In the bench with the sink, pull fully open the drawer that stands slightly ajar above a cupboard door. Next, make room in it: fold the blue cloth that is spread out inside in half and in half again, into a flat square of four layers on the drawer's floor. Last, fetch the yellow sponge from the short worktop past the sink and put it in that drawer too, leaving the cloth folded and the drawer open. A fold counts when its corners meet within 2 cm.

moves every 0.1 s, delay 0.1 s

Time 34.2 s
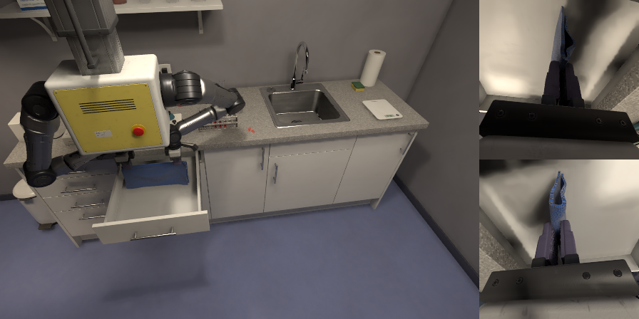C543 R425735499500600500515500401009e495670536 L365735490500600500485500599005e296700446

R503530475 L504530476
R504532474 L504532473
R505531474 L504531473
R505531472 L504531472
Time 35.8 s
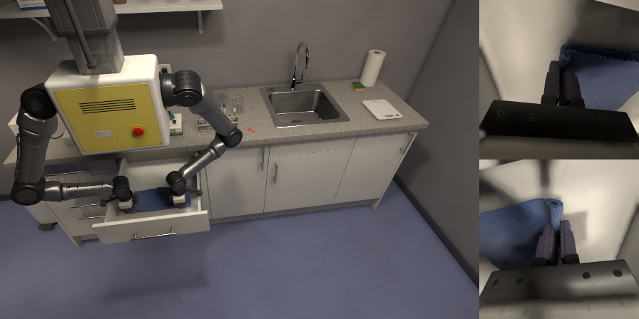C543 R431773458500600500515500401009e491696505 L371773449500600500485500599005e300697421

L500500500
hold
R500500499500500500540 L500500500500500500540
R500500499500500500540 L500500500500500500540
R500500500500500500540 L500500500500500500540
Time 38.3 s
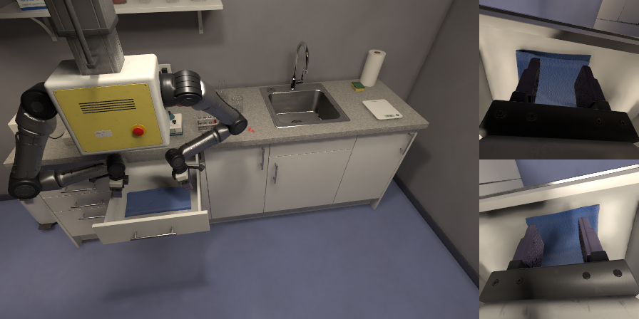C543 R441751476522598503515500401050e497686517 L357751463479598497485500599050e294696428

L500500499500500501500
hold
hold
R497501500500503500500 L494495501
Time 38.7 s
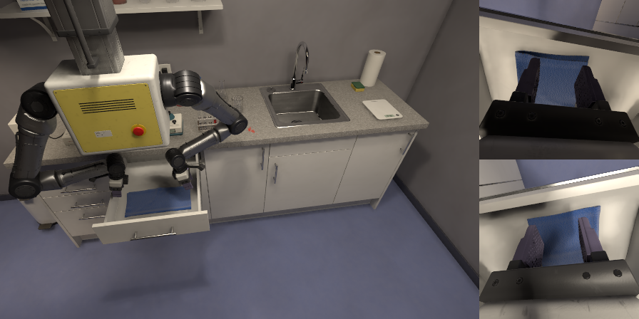C543 R441751476522598503515500401050e497686517 L356751463478598497485500599050e294696428

R493502499500507501500 L487489501500500499500
R487502499501512502500 L477481502500500498500
R483503498502515502500 L469475504501500496500
R481503498502518502500 L465473510501500495500
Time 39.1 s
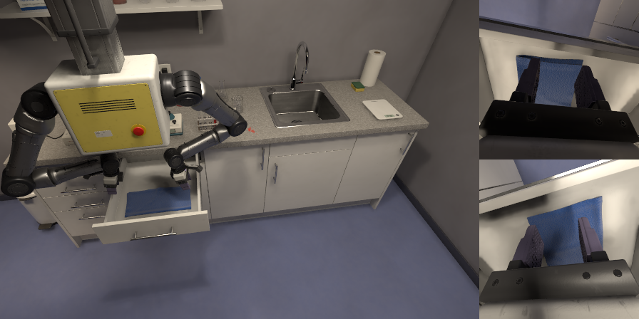C543 R437751476520598502503501400050e497687516 L350745464481598497485500599050e289692428

R480503498502519502500 L464475516501500493500
R481503498502519503500 L465479522501500492500
R481504498502519503500e492510491 L467481525501500492500
R480504498502520503500 L471484523501500492500
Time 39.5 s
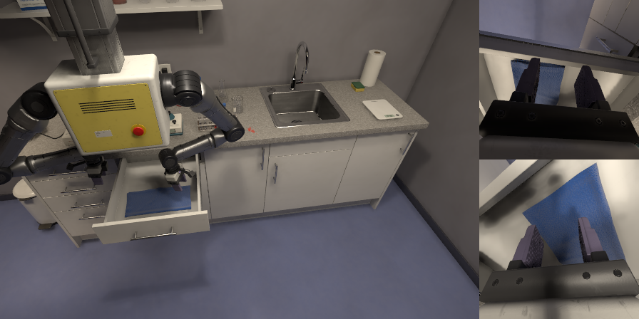C543 R429753475517599499476504403050e494692511 L335735471491600498485500599050e273679429

R480503499502520502500 L476487520501500493500
R481503498501519502500 L482491514501500495500
R481504498501519503500 L489494510501500497500
R480504498502519503500 L494497505
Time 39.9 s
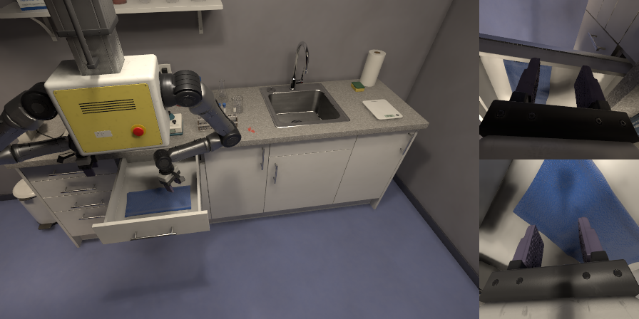C543 R421754474513599497450504414050e490696506 L326730478499600500485500599050e262666433

R480503498502519502500
R480503498502519502500 L500500500
R481503498502519503500e490508487
R480504499502520503500e490508487
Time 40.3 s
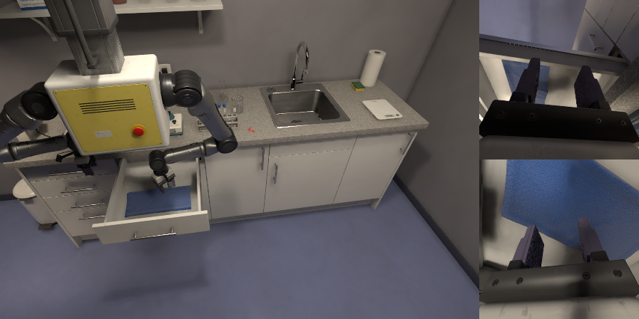C543 R412756473509600497425504433050e486701499 L326730479500600500485500599050e261664433

R480503499502520503500e489508486
R480503498502519503500
R481504498502519503500
R482505499502519502500
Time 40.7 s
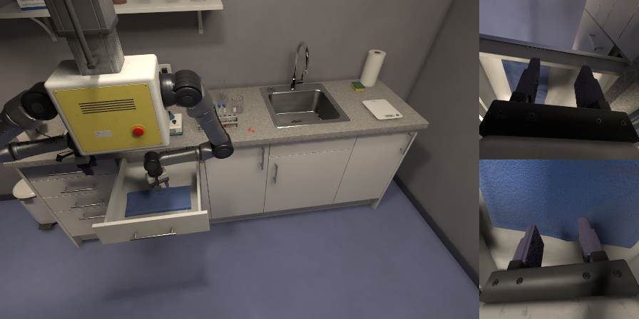C543 R405757473504600498411503454050e482703494 L326730479500600500485500599050e261664433

R484506499502518502500
R488506499502516502500
R491507499501513502500
R492513500501507501500
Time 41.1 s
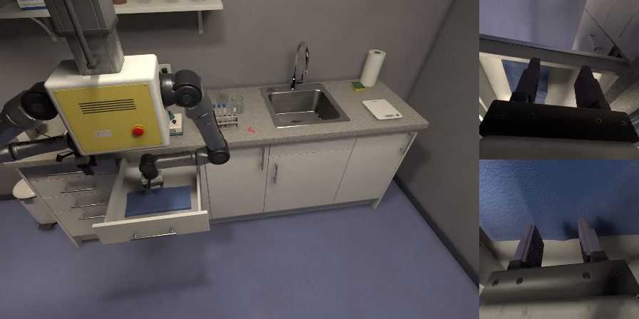C543 R398760472501600499402501479050e478707486 L326730479500600500485500599050e261664433

R492520499
R495524499e492501500
R499525500
R500521501
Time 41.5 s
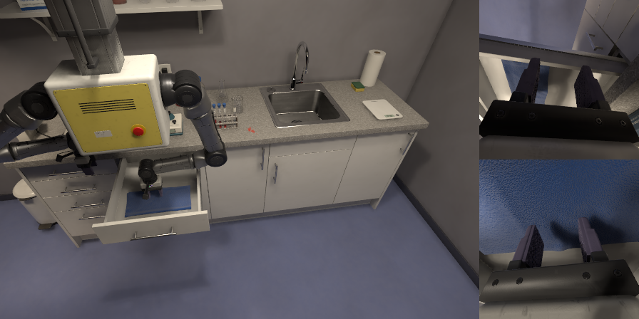C543 R396769472501600500402501481050e475707485 L326730479500600500485500599050e261664433

R500516500
R500508499
R500503500
L500500500
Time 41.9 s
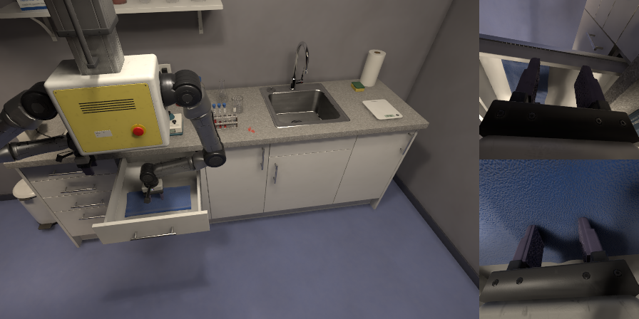C543 R396774472500600500402500481050e474708484 L326730479500600500485500599050e261664433

hold
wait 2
R501501500
R501503500
R500504500
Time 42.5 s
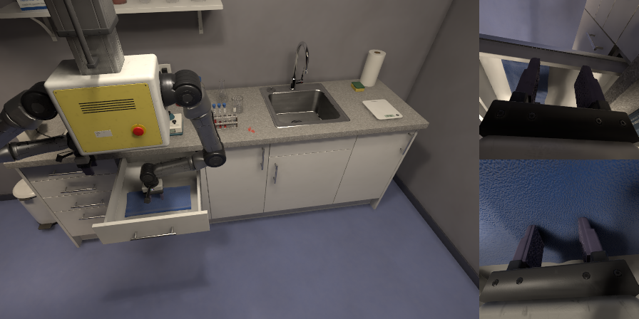C543 R396774472500600500402500481050e474708484 L326730479500600500485500599050e261664433

R500504500
R500504500
R500504500
R500504500500501500490
